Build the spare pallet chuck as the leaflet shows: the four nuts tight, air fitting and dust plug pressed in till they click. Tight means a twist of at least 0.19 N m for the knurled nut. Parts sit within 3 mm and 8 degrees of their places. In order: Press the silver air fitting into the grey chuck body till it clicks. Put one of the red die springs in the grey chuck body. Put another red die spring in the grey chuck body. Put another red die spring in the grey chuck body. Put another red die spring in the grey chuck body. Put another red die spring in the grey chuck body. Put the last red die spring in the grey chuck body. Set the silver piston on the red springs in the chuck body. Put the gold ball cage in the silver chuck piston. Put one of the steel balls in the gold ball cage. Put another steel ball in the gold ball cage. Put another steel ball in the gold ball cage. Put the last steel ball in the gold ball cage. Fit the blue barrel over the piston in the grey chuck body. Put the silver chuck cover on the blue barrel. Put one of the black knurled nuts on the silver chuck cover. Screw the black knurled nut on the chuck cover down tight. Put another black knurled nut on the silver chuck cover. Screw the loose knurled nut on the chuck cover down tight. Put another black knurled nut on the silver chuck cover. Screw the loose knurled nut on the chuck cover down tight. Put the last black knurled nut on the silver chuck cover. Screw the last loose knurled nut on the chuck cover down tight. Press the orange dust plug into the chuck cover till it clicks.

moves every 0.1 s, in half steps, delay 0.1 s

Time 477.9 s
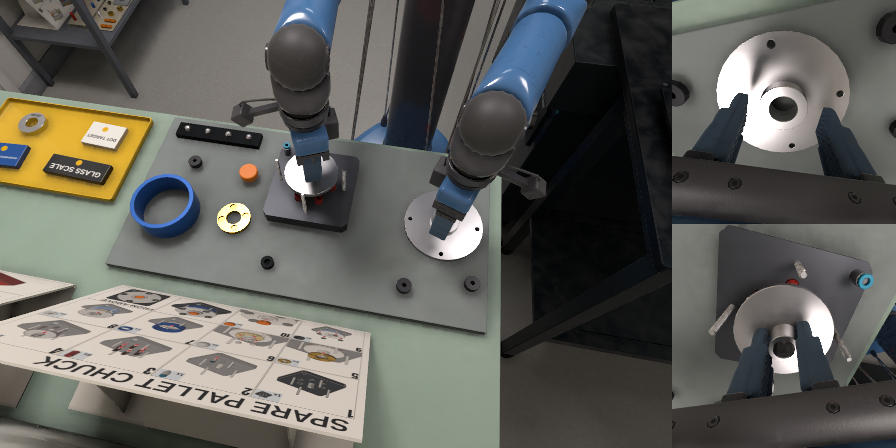C562 R493645349500600500478500597026e499596428 L550653330500600500447500415065e591596399

R500504500
R502508501
R502508501
R500504500
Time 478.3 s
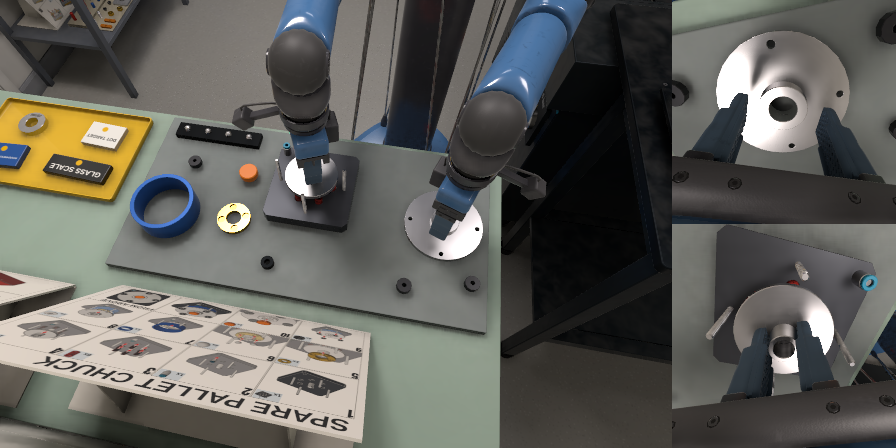C562 R493647349500600500478500598026e499596429 L550653330500600500447500415065e591596399

hold
hold
R502502501
R501508503
R501508503
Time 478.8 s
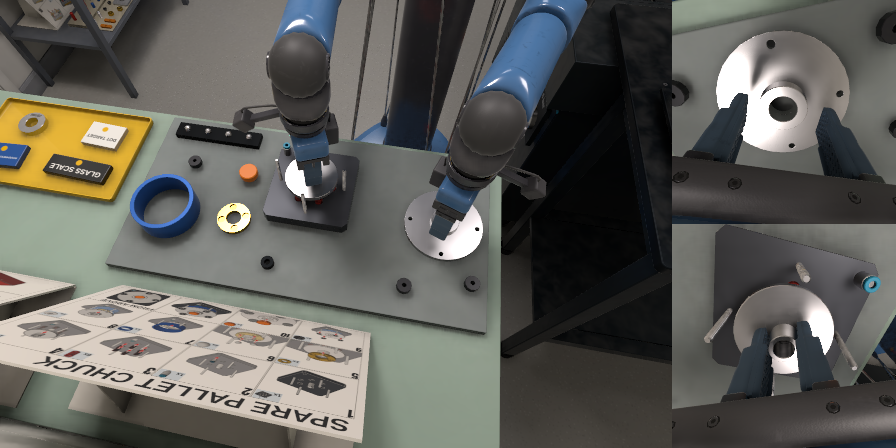C562 R493648349500600500478500598026e499596429 L550653330500600500447500415065e591596399

R500508500500500500510
R500504500500500500509
hold
hold
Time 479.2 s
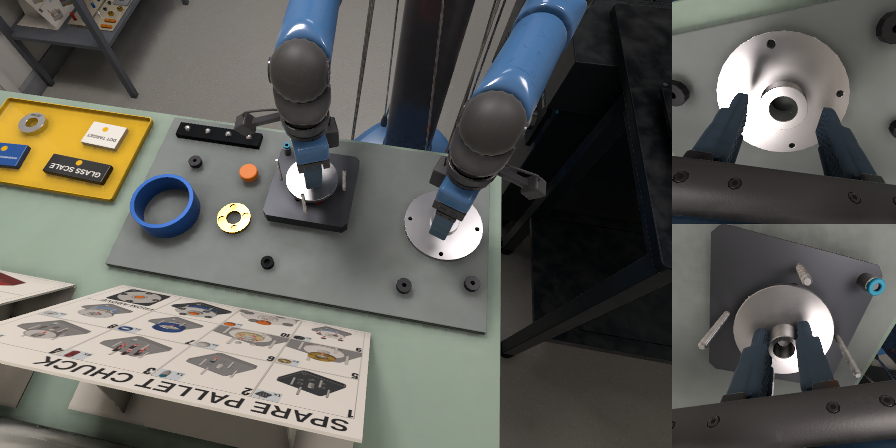C562 R493650349500600500478500597026e499596429 L550653331500600500447500415065e591596399

hold
hold
hold
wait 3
R497476498
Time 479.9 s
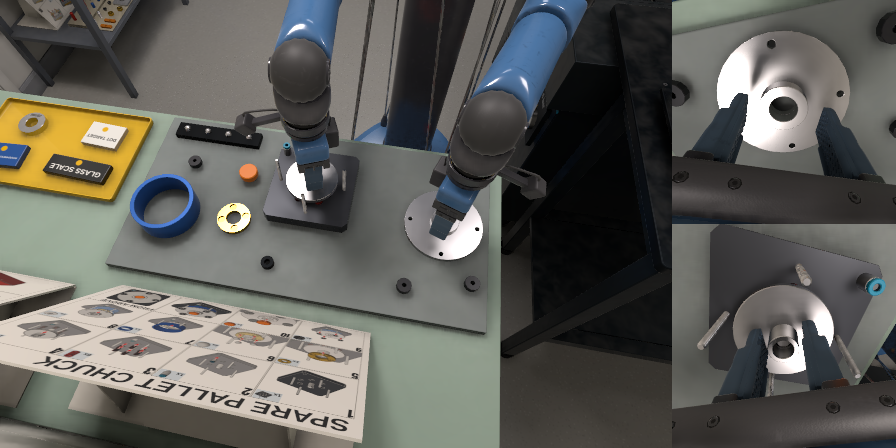C562 R493650349500600500478500597035e499596429 L550653331500600500447500415065e591596399

R487450495
R462434482
R435432472
R409468461
